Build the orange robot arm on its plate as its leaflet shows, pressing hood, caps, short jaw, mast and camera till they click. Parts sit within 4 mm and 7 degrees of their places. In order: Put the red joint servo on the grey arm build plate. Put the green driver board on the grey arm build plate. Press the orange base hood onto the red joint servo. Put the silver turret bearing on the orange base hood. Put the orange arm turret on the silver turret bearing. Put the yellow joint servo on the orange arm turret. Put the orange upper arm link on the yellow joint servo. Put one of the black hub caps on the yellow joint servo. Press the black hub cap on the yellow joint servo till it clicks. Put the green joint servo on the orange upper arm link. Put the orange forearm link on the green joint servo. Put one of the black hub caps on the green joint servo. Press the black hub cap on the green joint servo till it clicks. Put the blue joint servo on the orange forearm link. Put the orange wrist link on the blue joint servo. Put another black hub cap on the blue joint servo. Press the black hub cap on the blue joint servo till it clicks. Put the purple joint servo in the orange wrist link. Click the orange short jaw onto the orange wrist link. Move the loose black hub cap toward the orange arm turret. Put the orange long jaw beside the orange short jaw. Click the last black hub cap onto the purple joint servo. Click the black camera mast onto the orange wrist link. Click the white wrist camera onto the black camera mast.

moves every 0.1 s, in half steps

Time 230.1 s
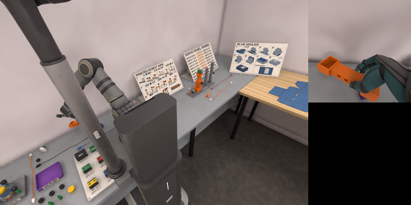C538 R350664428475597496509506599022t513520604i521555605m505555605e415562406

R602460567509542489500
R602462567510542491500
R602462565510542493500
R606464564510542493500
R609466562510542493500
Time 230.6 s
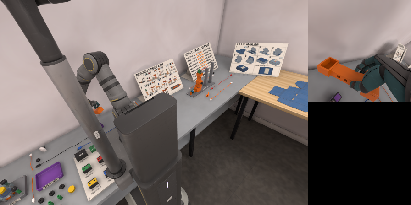C538 R373655443482598510540498592022t513520604i521555605m505555605e425555402

R611466562511542495500
R612466557513542496500
R611466554513542496500
R612468551511542496500
R614468551511542496500
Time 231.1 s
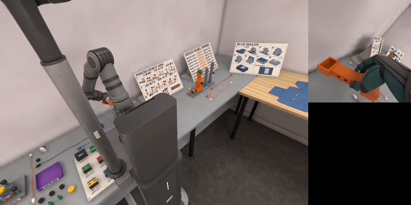C538 R399648456490597524567488573022t513520604i521555605m505555605e433550397

R616470550512542498500
R615472548512544498500
R617472546512544498500
R616472544512544498500
R615470542513542500500
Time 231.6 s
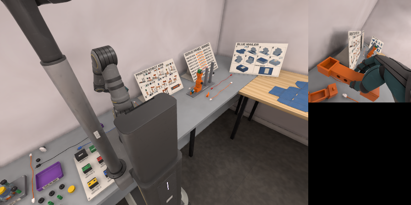C538 R423642465500594533586483549022t513520604i521555605m505555605e439549394

R615470540511542501500
R616470537511542503500
R618470537511544503500
R618470535511544503500
R619474534511544503500
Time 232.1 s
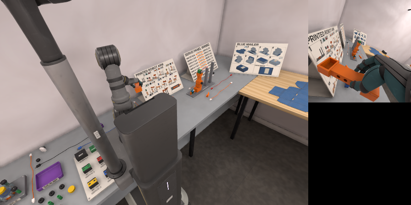C538 R452634474511591540598482513022t513520604i521555605m505555605e443548395

R621476532511542503500
R621476532511542503500
R618472530510544505500
R616472529510544505500
R615472527508544506500
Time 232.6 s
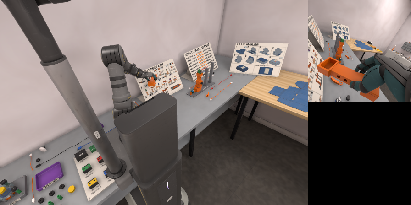C538 R480629481522588541597486478022t513520604i521555605m505555605e446550401

R615474525508542506500
R612474524508542506500e533522544
R610474525509542508500
R608476525509544508500
R604478524507542508500
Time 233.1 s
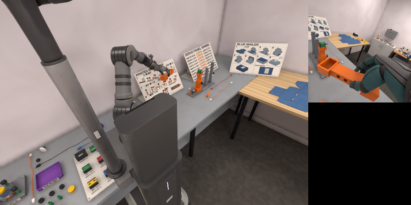C538 R505623486530588537584494446022t513520604i521555605m505555605e453556412

R597482522507542508500
R586482521505542509500
R573482519505540509500
R544488514504528505500
R519494507
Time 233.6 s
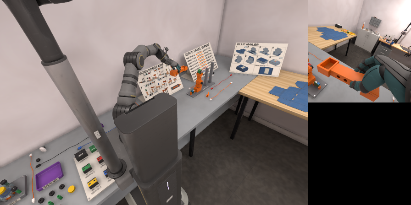C538 R524620490534589530563502423022t513520604i521555605m505555605e462567424

R503496501
hold
hold
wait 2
R496500501
hold
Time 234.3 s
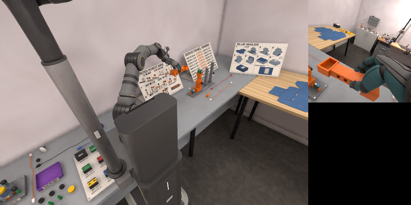C538 R524619490535589530562502422022t513520604i521555605m505555605e462568425

hold
hold
hold
B500494500
B500483500
B499471500
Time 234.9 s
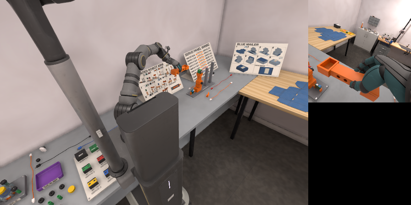C538 R525619491536588530562502422022t513520604i521555605m505555605e464568426

B499459500
B499449499
B499441499
R501502502 B498436500
B498432500
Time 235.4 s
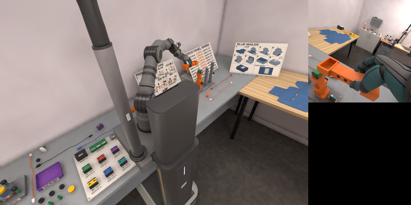C538 R547619508535589530562502422022t513520604i521555605m505555605e486568442

B498431499
B499432499
B499436500
B499442500
B499450500
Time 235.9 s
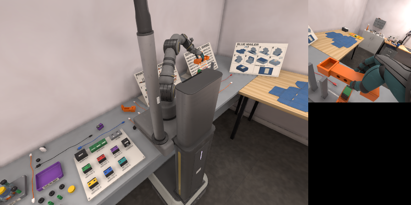C538 R576620529535589530562502422022t513520604i521555605m505555605e512568462

B499459500
B499471500
B499483499
hold
hold
